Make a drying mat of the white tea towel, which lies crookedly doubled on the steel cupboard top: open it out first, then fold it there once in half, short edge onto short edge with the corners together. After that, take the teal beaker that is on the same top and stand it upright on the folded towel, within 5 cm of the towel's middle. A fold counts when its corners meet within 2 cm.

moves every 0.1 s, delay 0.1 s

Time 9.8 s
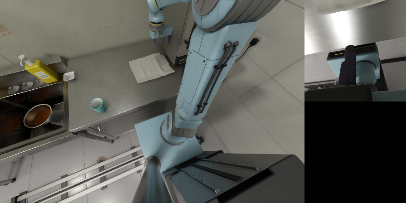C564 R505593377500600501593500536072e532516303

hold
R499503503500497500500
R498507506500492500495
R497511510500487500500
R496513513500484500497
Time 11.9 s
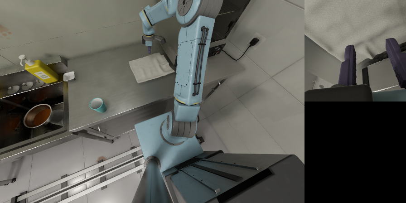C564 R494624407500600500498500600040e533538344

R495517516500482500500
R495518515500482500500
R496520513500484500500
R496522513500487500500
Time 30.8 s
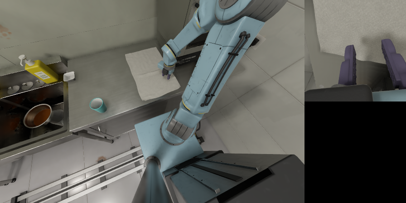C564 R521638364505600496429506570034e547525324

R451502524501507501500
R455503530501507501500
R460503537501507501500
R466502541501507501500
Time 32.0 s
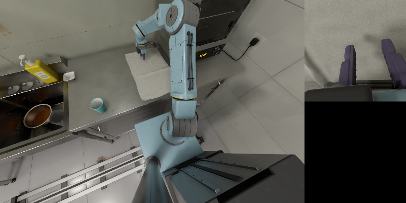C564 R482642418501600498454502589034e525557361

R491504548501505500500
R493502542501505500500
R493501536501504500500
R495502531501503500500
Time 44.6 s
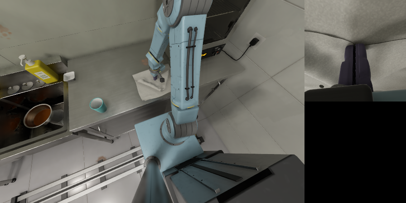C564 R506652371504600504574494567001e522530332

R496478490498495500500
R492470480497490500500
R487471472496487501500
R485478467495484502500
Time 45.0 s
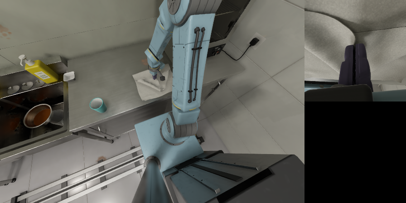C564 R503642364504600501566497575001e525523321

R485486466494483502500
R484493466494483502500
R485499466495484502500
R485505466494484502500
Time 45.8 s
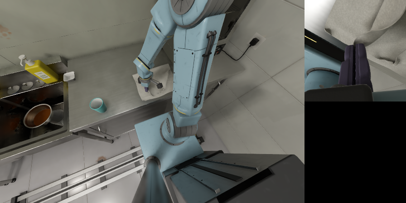C564 R490643335502599488528511595001e521522318

R496522491500500500511
R498512495
R499503495500500500513
R499499494
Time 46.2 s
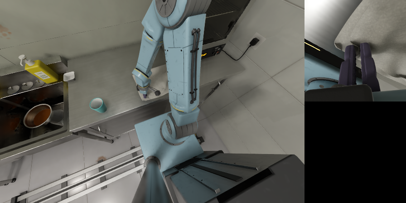C564 R488651331502599488527511595016e516525322

R498499492
R497500490
R497498489500500500505
R498490493
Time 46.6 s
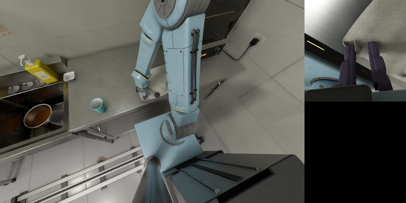C564 R487650327502599488527511596019e515524320

R500481497500500500508
R505477501
R510478503500500500506
R512483504
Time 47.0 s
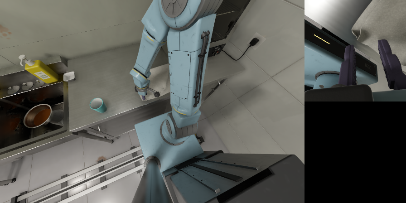C564 R488642326502599488527511596032e522519310

R510488503
R505494502
hold
hold
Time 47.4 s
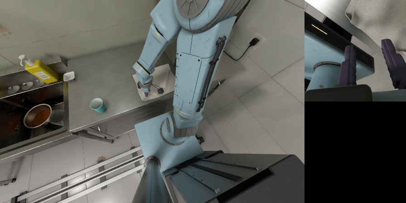C564 R492637328502599488528511596034e525517306

hold
R502501504500495500500
R504501509500490501500
R505501513501486501500
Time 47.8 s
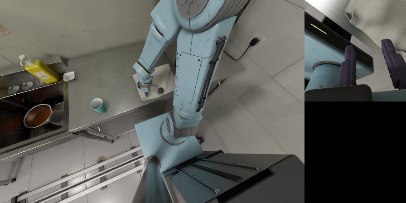C564 R492638329502599488522511597034e525518308

R506501514502484501500
R506501515501483502500
R506501516501483502500
R506501517502482502500
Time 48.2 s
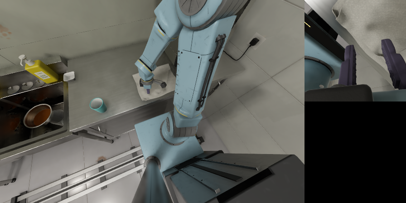C564 R495638335502600491498509600034e527519311

R506502517502482502500e509503510
R507502516502483501500e509504511
R507502517502482501500e508504510
R506502516501482502500
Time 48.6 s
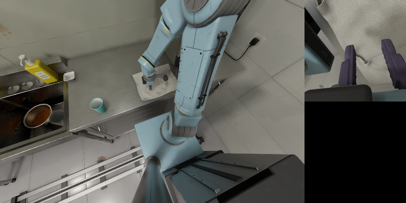C564 R498639344502600495468506595034e531520315

R506503516501483502500
R506503516502483502500
R505503515502482502500
R506503515502482501500
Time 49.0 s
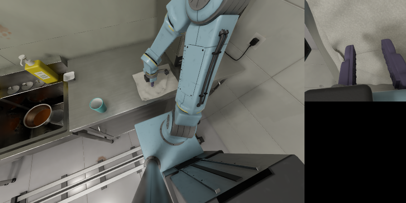C564 R500640350501600497447503584034e535522320

R506503516502483501500
R505503516501483502500
R506504516501483502500
R506504516502482502500
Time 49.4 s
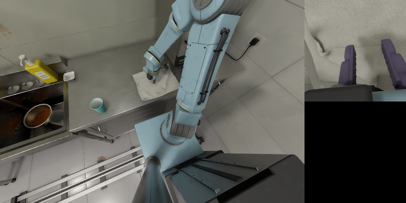C564 R503641357499600499426500567034e539524325

R506503516502482502500
R506503515501484501500
R505504514501485501500
R504503512501487502500
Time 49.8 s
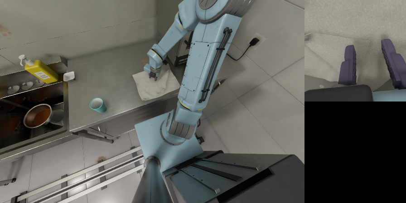C564 R505643364497600501411497546034e544527329

R504502509501490501500
R502501505501494500500
hold
hold
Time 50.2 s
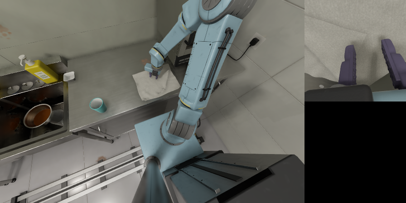C564 R507644367496600502406495534034e546529331

R501510500
R502518500
R502518500
R501512500
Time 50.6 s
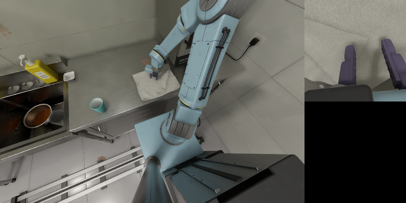C564 R507649367496600502406495534034e544531335

R500509500
R500507500
R500504500
R500503500500500501494
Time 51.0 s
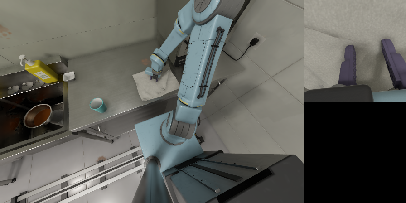C564 R507652367496600502406495534034e543532337

R500503500
hold
hold
R500503500500500500494
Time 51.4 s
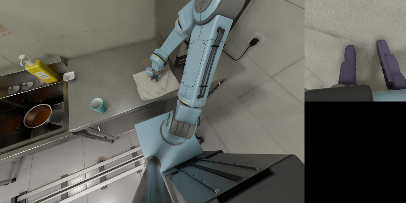C564 R507652367495600502406495534028e544532337

hold
R500503500500500500494
hold
R500503500500500500484
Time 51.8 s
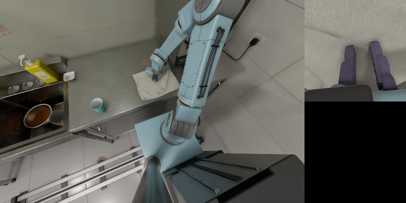C564 R507652367495600502406495534016e544532337

hold
hold
hold
hold
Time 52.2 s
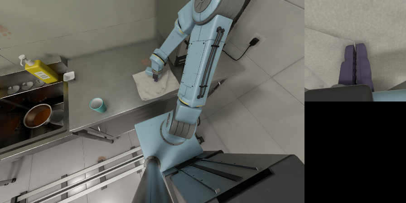C564 R507652367495600502406495534002e544532337

hold
R504490495499501500500
R510478489499502499500
R522472484499503498500
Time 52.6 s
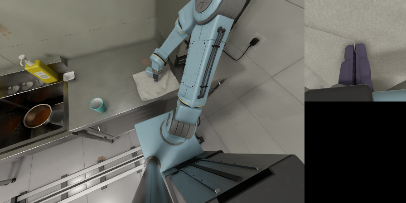C564 R508649365496600501407495535002e546529331

R532473482498504497500
R542480482498505496500
R546489483498505495500
R548499484497506495500
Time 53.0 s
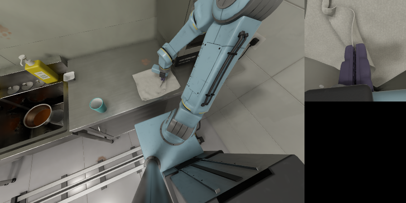C564 R524639358501600500409501541002e551522316

R548507486497505495500
R543516492498504496500
R535523496
R523524500
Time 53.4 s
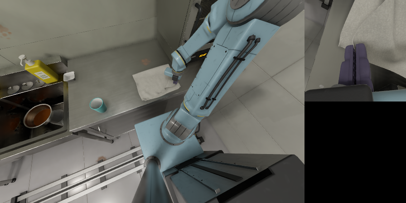C564 R544643354506600496412507547002e557523316

R512520502500500499510
R505512501
R504504499500500500513
R506500497
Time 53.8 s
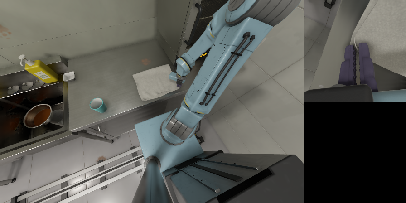C564 R549650354507600496412508547015e560526321

R508499496
R509499495
R510498494500500500506
R506490497
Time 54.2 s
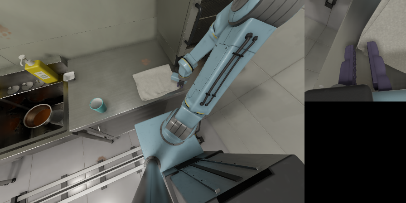C564 R553650352507600496412508547022e561526319

R502481500500500500507
R500478506
R499479511500500500505
R499483513
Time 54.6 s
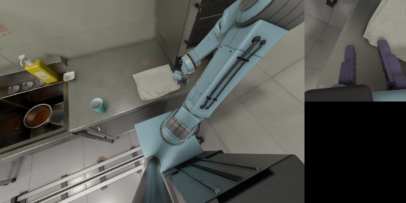C564 R553641354507600496412508547034e560522311

R499488510
R500494506
hold
hold
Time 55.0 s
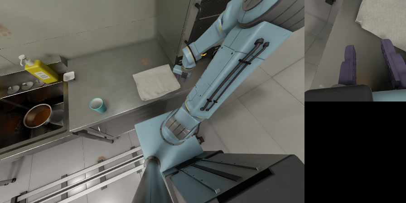C564 R553638357507600496412508547034e559521310

R487498495501502500500
R473495489501505501500
R463492484501507501500
R458492481502509501500
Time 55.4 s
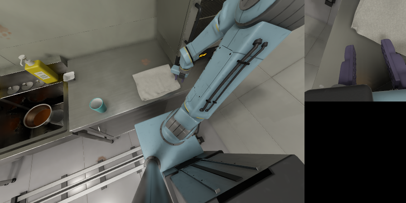C564 R545636353506600497415507552034e553519307

R455492480502509501500
R454491480502509502497
R454491480502509502497
R453491480502509502500
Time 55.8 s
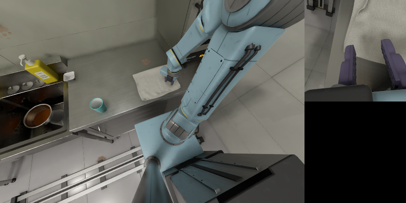C564 R525632344504600500422503563032e540515298

R453492480502509502500
R453492480502510502500
R453493480501510502500
R453494481501509502500
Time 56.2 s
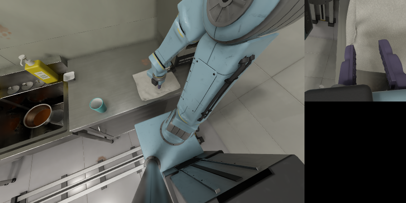C564 R505628335501600502432499573031e531514290

R452495481502508502500
R452495480502508502500
R454496481501507501500
R454497482501506501500
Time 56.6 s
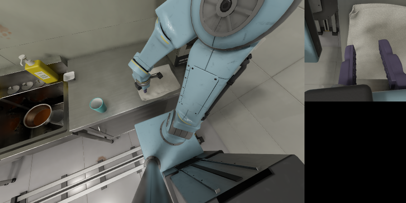C564 R484626326499600505441496581031e528514293

R454498482501506502500e490506528
R456499482502506502500e485507527
R456499482502506501500
R453499481501506501500
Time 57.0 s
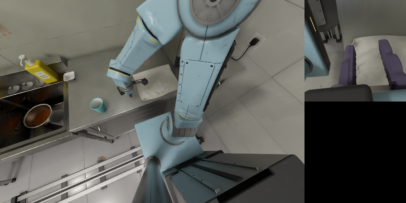C564 R462625316498600507450493586031e521517304

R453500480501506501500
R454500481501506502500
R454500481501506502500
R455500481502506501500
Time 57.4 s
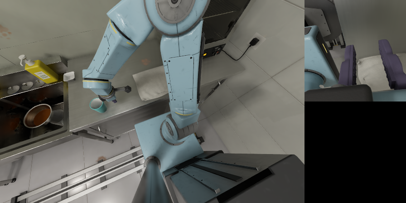C564 R444625309497600508457491590031e506522310

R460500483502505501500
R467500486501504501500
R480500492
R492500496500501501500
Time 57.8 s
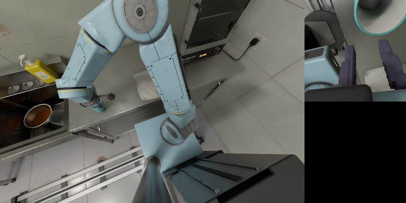C564 R428625301497599510464489593031e495527310

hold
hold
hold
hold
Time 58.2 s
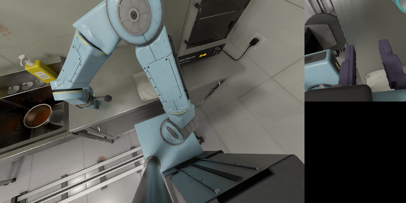C564 R427625301496599510464489593031e494527310

R491501505
R482501510
R477502513
R476501513
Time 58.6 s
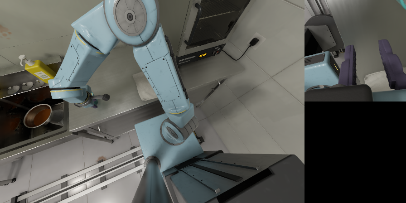C564 R422625304496599510464489593031e490530313

R477501513
R482501510
R490500506
hold
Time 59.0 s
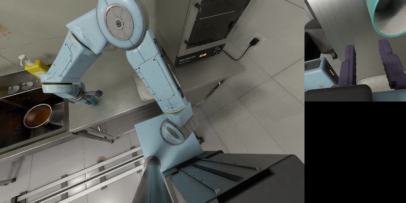C564 R413626309496599510464489593031e485534316

R500500500
hold
R498501501
R490506504
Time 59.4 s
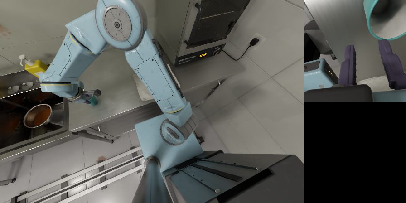C564 R413626309496599510464489593031e485534316

R483512507
R484517507
R491520504
R497521502
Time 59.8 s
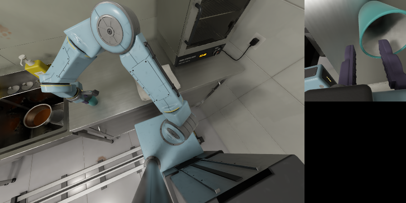C564 R407633312496599510464489593031e478540318

R499519500500500500489
R499512502e495507506
R498504505500500500485
R499500506
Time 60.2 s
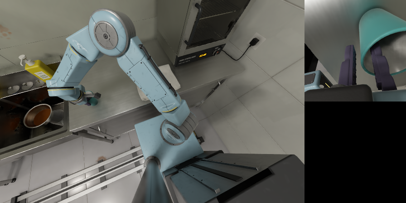C564 R406638313496599510464489593013e476543320

R498499504
R498500503
hold
R500500501
